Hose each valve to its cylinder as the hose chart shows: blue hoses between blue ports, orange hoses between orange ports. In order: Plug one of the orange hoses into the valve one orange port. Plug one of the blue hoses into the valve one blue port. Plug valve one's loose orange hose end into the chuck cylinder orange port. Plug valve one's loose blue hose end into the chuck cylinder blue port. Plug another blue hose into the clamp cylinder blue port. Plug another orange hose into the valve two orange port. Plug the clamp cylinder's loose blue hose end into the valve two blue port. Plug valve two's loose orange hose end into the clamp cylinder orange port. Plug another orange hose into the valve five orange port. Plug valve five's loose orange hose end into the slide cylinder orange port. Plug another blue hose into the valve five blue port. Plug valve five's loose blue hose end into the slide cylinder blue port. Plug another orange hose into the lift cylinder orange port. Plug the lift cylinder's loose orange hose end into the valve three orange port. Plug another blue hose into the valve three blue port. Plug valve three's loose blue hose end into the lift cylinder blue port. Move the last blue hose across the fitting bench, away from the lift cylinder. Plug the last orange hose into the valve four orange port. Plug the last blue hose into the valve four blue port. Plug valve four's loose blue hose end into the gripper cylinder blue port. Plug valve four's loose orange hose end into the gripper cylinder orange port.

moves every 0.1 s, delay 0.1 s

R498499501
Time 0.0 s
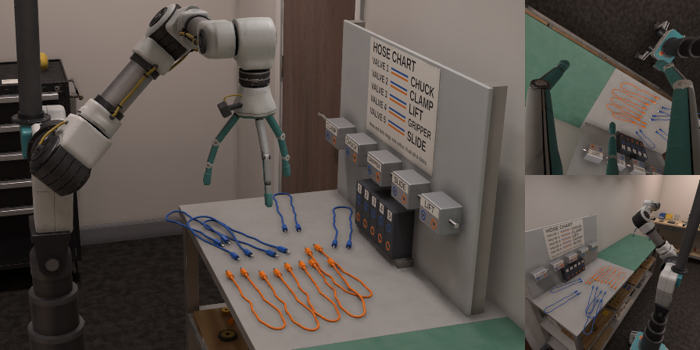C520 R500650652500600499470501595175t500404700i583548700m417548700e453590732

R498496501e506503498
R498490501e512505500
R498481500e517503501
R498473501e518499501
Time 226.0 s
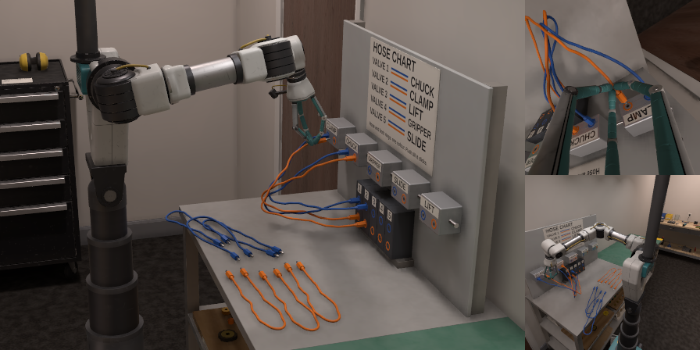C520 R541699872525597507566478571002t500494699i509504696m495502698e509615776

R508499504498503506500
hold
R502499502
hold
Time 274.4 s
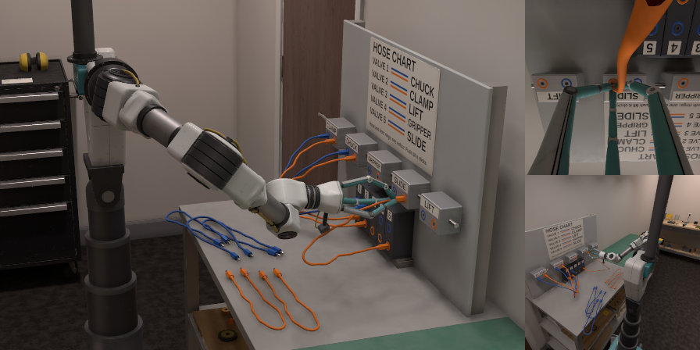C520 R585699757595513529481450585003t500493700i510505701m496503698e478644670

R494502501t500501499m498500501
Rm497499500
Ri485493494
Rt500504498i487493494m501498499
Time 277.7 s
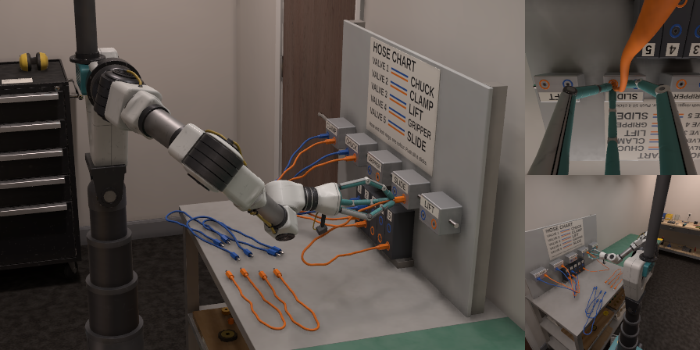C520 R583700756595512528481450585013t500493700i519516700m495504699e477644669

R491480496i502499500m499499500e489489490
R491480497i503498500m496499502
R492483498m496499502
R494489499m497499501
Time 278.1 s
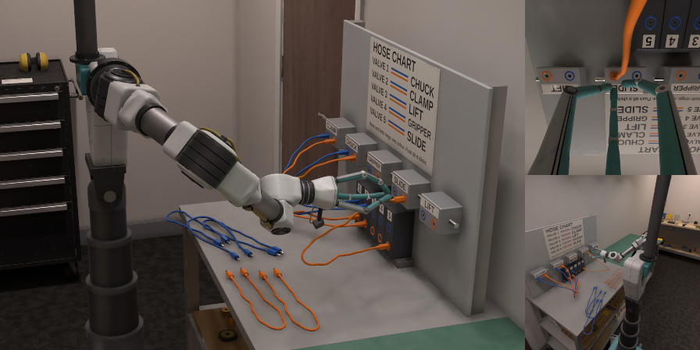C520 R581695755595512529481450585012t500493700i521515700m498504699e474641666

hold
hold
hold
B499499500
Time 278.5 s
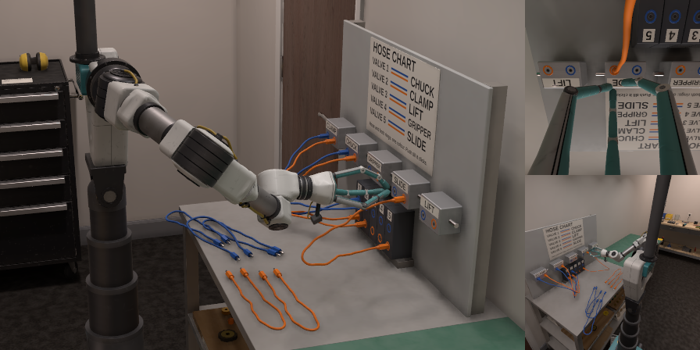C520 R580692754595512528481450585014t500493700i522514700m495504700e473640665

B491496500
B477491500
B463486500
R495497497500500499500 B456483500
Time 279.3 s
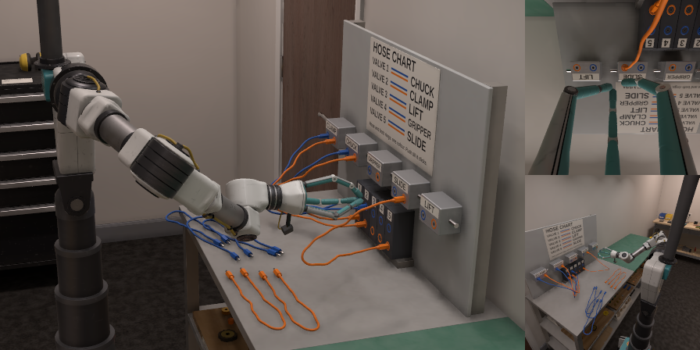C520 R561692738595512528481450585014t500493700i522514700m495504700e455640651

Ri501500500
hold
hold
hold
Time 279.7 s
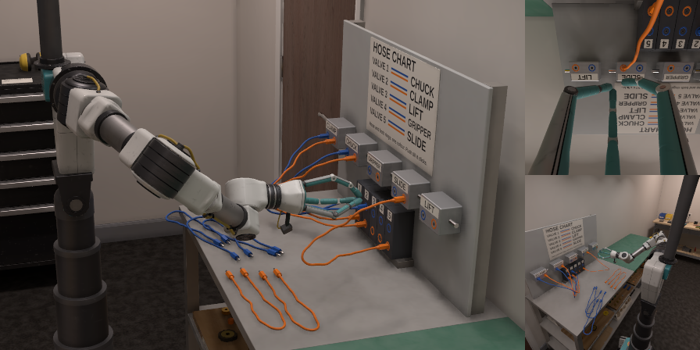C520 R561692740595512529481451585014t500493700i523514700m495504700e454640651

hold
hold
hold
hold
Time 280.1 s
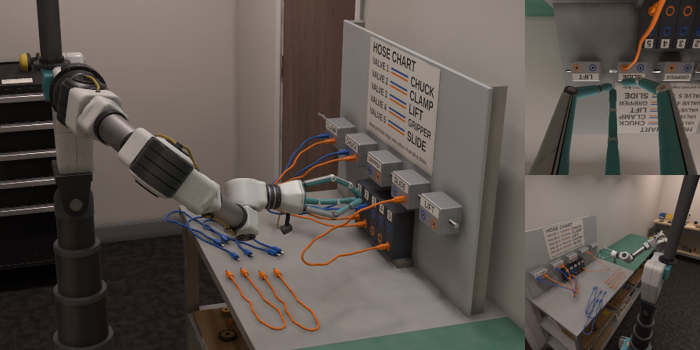C520 R561692739595512528481451585014t500493700i523514700m495504700e454640650

hold
R492498506500503504500
R484497512500506509500
R471496521500510517500
R461498528501514525500
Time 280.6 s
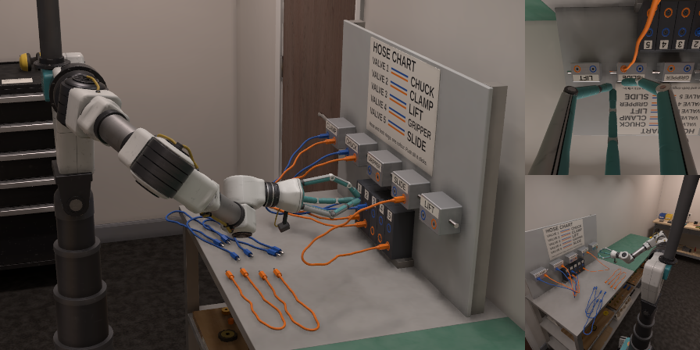C520 R559692740595516526485450585014t500493700i523514700m495504700e454640650

R455501532501516531500
R453504534501516534500e535488528
R453507533501516535500e538484532
R453508532502516536500e539479537
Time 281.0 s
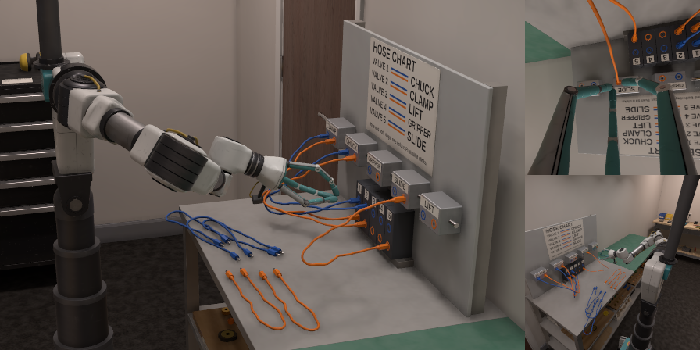C520 R545695749588546511516448584014t500493700i523514700m495504700e462639656

R453511532503517535500
R453513532505519534500
R453517532506522531500
R452520532506524528500
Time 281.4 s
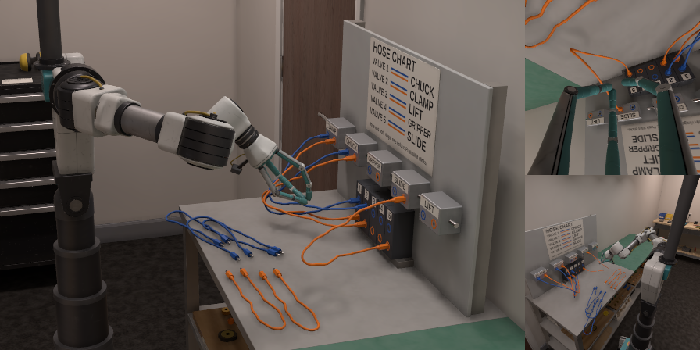C520 R528701759564577499551458575014t500493700i523514700m495504700e476632670

R452524532507527523500e525502542
R452527532507530518500e522507540
R452530531506533512500
R452533531505534507500
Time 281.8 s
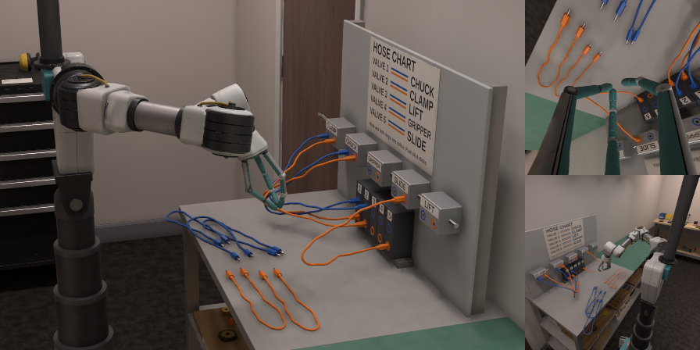C520 R511710770538592491581472551014t500493700i523514700m495504700e486632686

R453535530504536503500
R454536530503537500500
R456537528502538498500e509534551
R459537527502537497500
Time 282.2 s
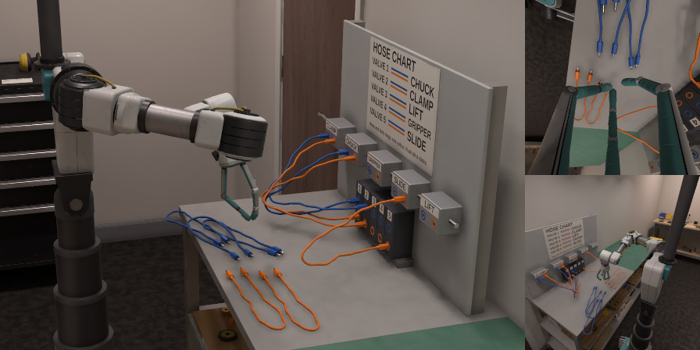C520 R494722779527595483596475512014t500493700i523514700m495504700e492642703

R466537523502535498500
R472535518504532500500
R483527510505525501500
R491519505505517501500
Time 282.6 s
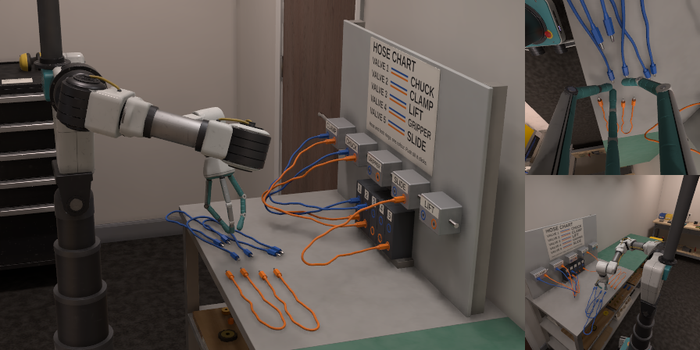C520 R482735787520595475592473471014t500493700i523514700m495504700e493654719

R497510501503509501500
hold
hold
R498499501
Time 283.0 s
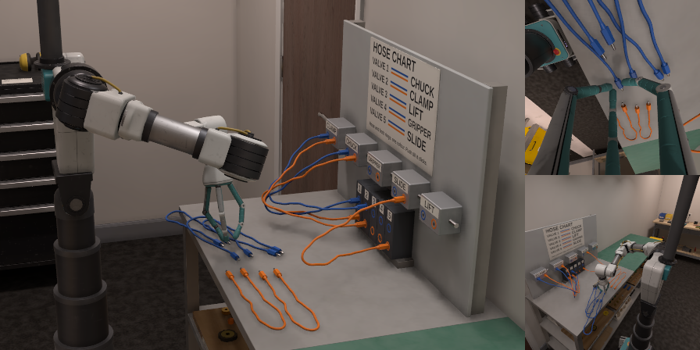C520 R479741788514596476586476456014t500493700i523514700m495504700e491659718

hold
hold
R499499501
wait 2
R500504501500501500500
R501510500501502499500
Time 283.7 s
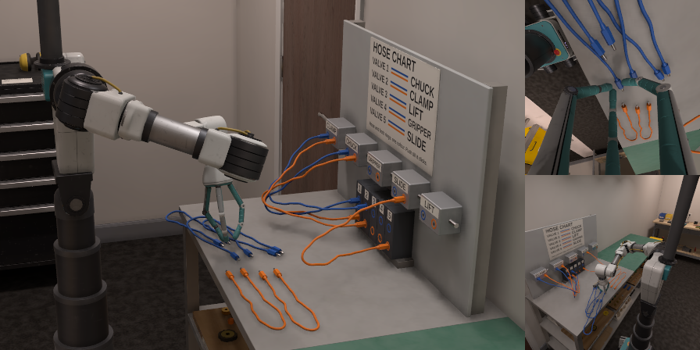C520 R479741789514596476586476456014t500493700i523514700m495504700e491659718

R501518500500503499500
R501522501500504500500
R500522502500503500500
R500518501e497507499
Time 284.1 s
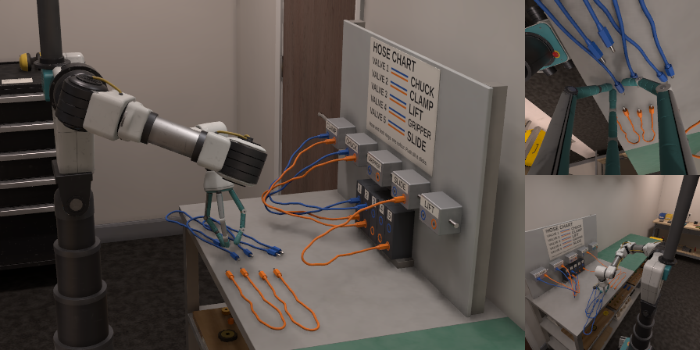C520 R480746788514596476585476453014t500493700i523514700m495504700e490662718

R499513500e498504499
R499508500e499502499
R499505501
R499503501
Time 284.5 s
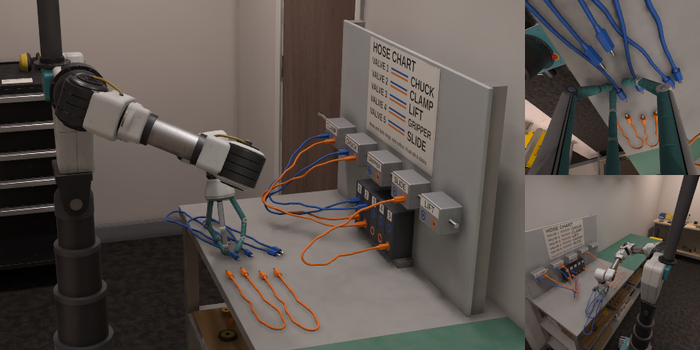C520 R480751789514596476584476452013t500494699i523514700m495504700e490664719

Rt500497501i500499499
Rt500496502i501498499
Rt500494502i501497499
Rt500498501i492494500m505496496
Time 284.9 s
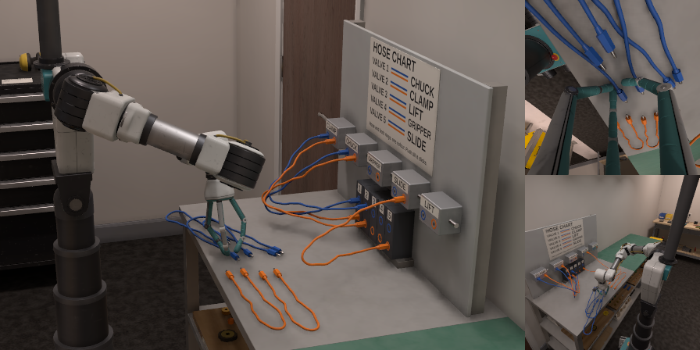C520 R480751789514596476584476452013t500495699i523513699m495505700e490664719

Rt500503499i485492495
Rt500506498i484493495
Rt500508497i485493494
Rt500509497i487493495
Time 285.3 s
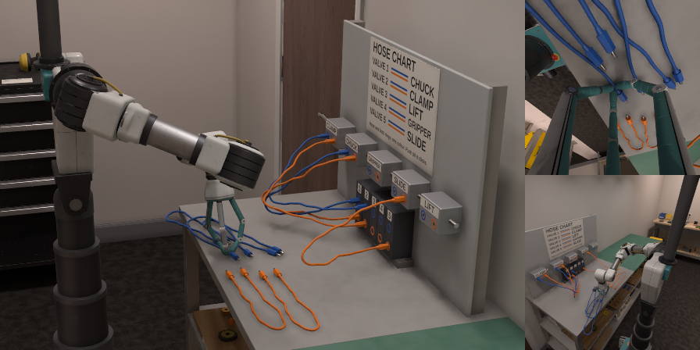C520 R480752789514596476584476452003t500497698i513507696m496505698e490664719

Rt500510497
Rt500511497i487493496
Rt500511497
hold
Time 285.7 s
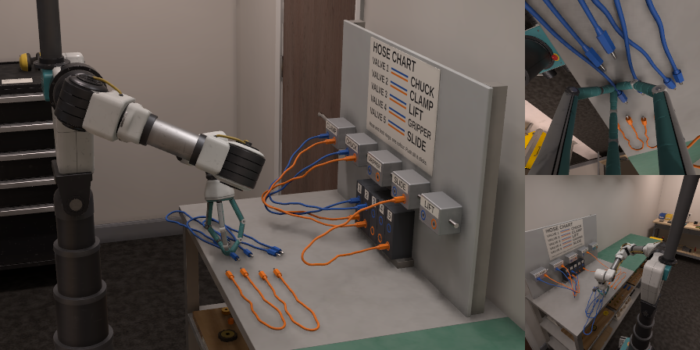C520 R480752789514596476584476452003t500499698i511508697m495506698e490664719

Ri487491495m505494498
Rt500510496
Rt500510495
Rt500509495
Rt500508495
hold
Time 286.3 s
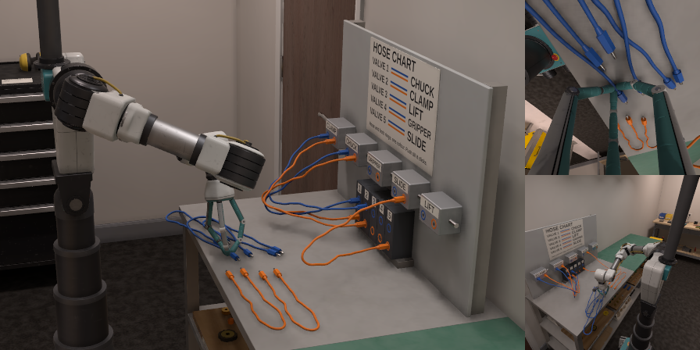C520 R480752789514596476584476452003t500498698i511508697m495506698e490664719

Rt500506497
R499500500t500503500
R499496500t500502500
R499491500t500504500
R500482500
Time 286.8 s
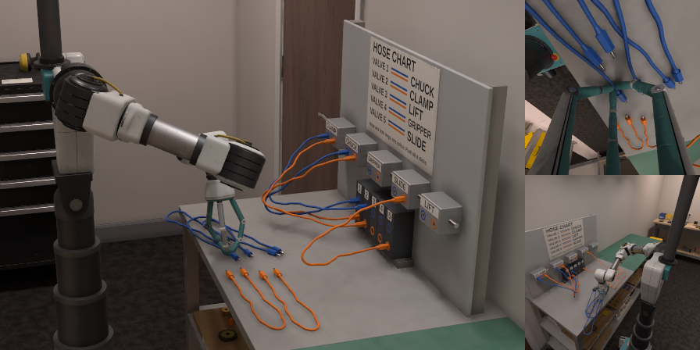C520 R480751789514596476584476452003t500496698i511506697m495504698e490664718

R502472500t500503499i486493495
R506462499500499500500
R512454499e507472492
R520447499500498500500t500503499i485493494e508466491
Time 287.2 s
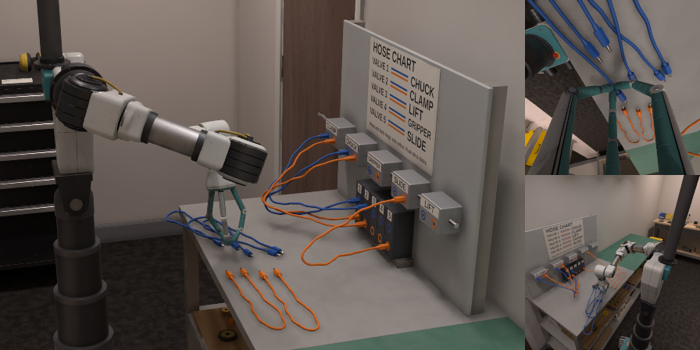C520 R482742788514596476585476452003t500495699i511505697m495503698e491660717

R526442500499497500500e509458491
R528438499499495500500e509446491
R528436498500494500500e506443490
R523434495500491500500i485493494e503436485
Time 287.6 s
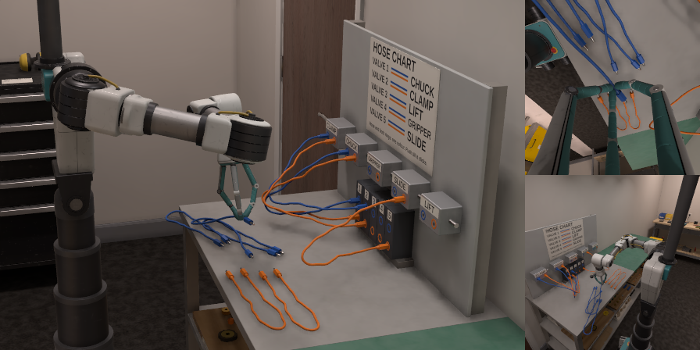C520 R491722788515596477587476456002t500495699i511505697m495503698e494647715

R518433492500487500500
R513432489499483500500e495447479
R509433488499480500500e492451476
R508441487499478500500e489453474
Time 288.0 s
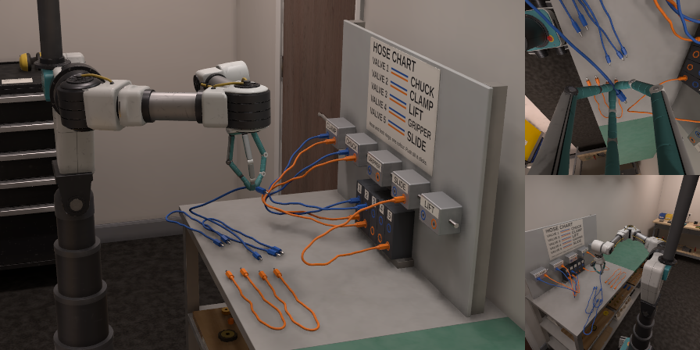C520 R498700785519596480592476470002t500495699i511505697m495503698e494627710

R508450488500476500500e487462472
R510467489500473500500
R511480491500471500500
R512489492499469500500
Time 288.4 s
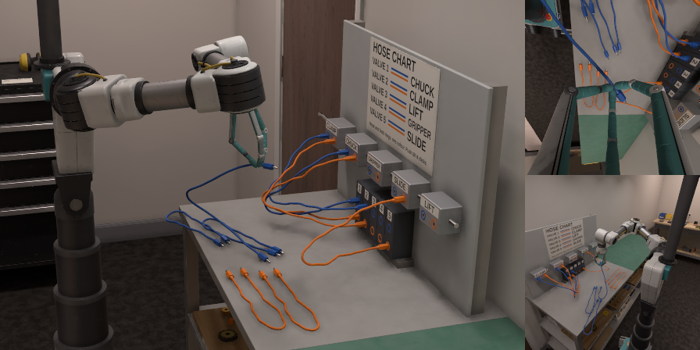C520 R501684781524596486597476499002t500495699i511505697m495503698e490613701

R512493492499468500500
R512494492500467500500
R512494491500467500500
R513494491500467500500
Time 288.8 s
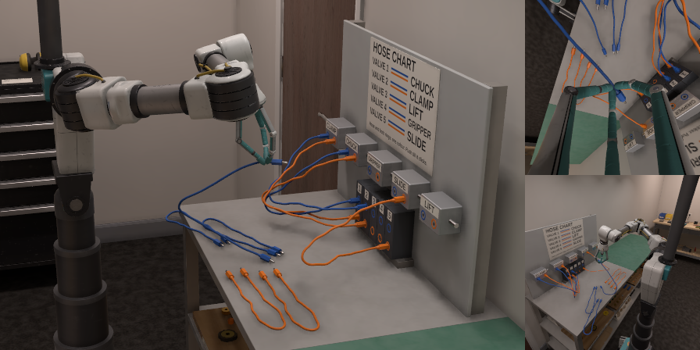C520 R506681778527596496590476535002t500495699i510505697m495503698e487614692

R514496491500467500500
R518499492500469500500
R525504491500472499500
R536512490500477499500
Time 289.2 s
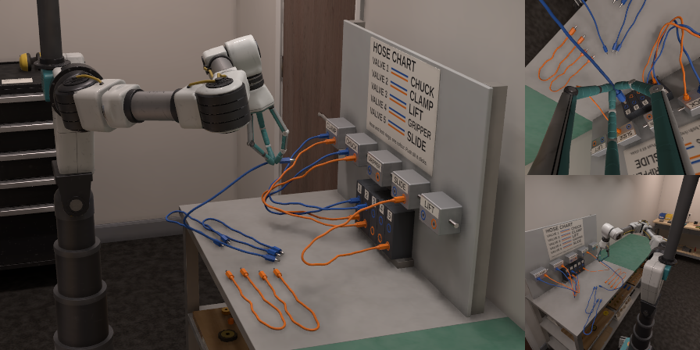C520 R512681776526596506571477567002t500494699i510505697m495502698e482618682

R545521490500481499500
R553528489500486500500
R556532490500489499500
R554535492500493499500
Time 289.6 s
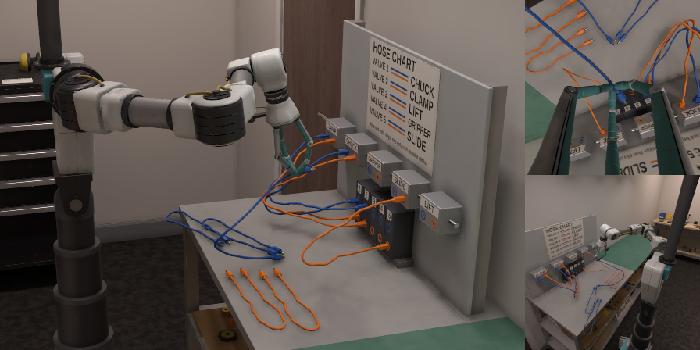C520 R528688772524596512554477581002t500494699i510505697m495502698e480623677

R549538495500497499500
R544542498500502499500e508518513
R540545500500505499500e508517514
R538546501500507499500e509517517
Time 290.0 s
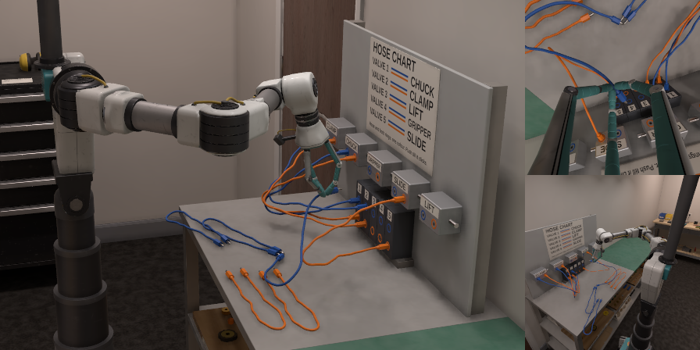C520 R545702770524596512552477582002t500494699i510504697m495502698e483630680

R537547501500507499500
R537543502500508499500
R536539503500508499500
R533531505500508498500
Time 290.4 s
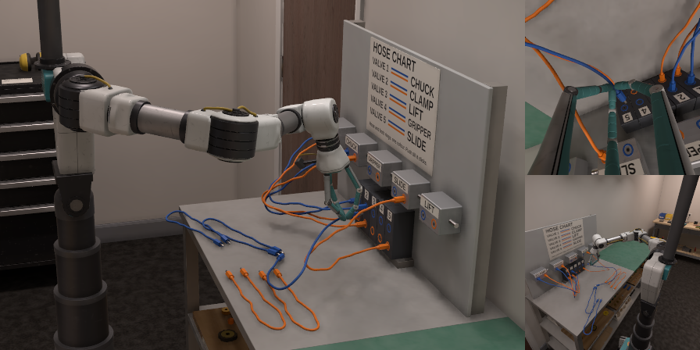C520 R559718770524596510559477577002t500494699i510504697m495502698e487636688

R530524506500507498500
R523515506500505499500
R516508505500504499500
R508502504
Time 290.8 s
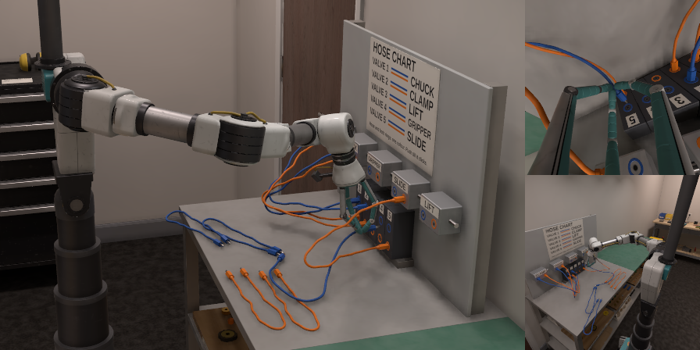C520 R569727772526596508565477573002t500494699i510504697m495502698e490641697

hold
hold
hold
hold
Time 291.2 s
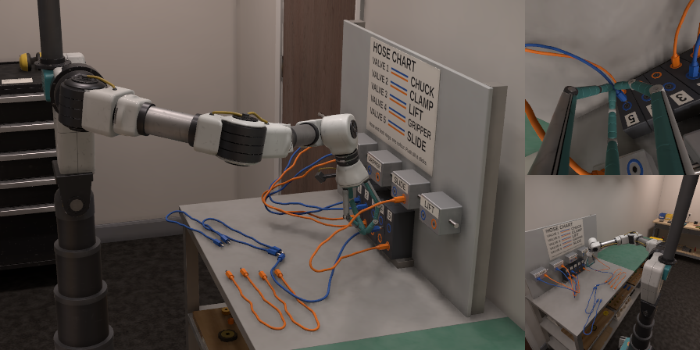C520 R571727772527596508566476572002t500494699i510504697m495502698e491642699

hold
hold
hold
hold
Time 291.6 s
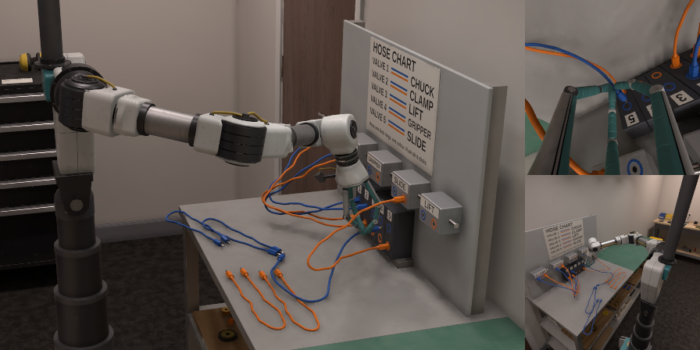C520 R571728772527596508566476572002t500494699i510504697m495502698e491642699

hold
hold
hold
R501498501500501501500
R504498501500503501500
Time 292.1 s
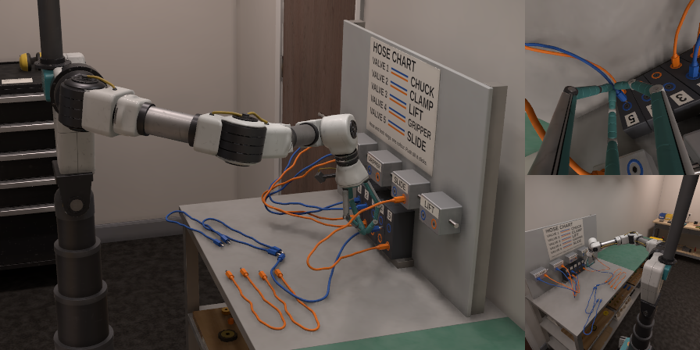C520 R571728772527596508566476572002t500494699i510504697m495502698e491642699

R506497502500504501500
R507497503500505501500
hold
R502498501
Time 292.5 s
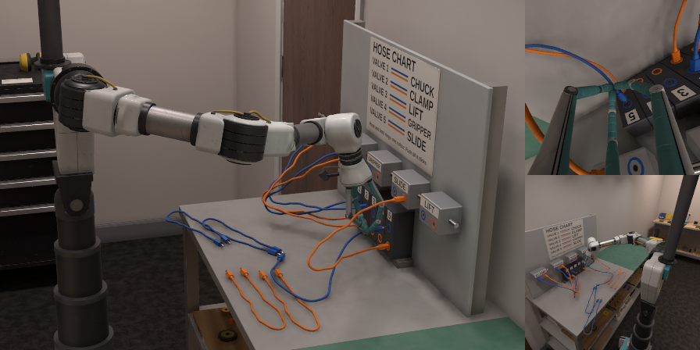C520 R573727773525597507569477568002t500494699i510504697m495502698e491642702

hold
hold
hold
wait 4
R500500501
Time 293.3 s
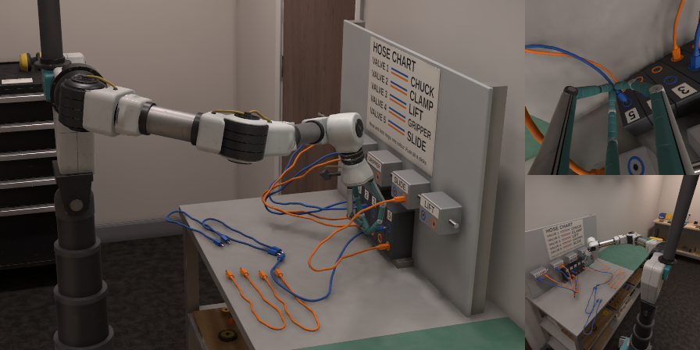C520 R574727773525597507570477568002t500494699i510504697m495502698e492642702

R501501502
R502501502
R502501502
R502501501
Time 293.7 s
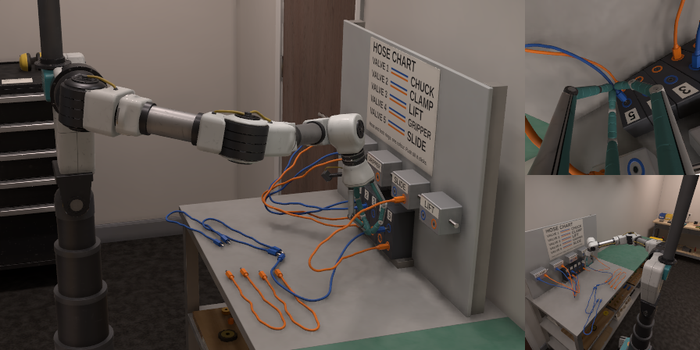C520 R575728773525597507570477568002t500494699i510504697m495502698e492642703

R502501501
R502498502i485493494
R503496503e501496505
R504494504
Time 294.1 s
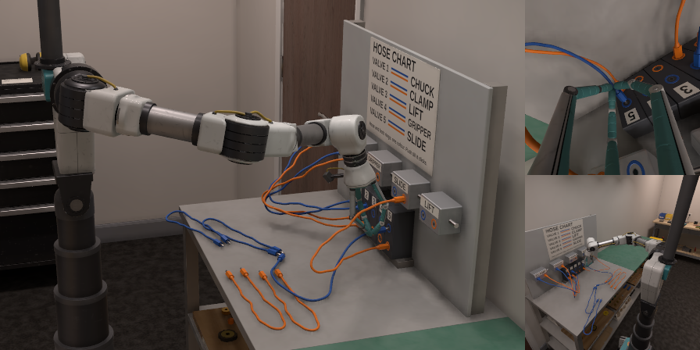C520 R576729773525597507570477568002t500493699i510503697m495502698e492643704

R505493504
R506494504
R507494504i484495494
Ri484495494
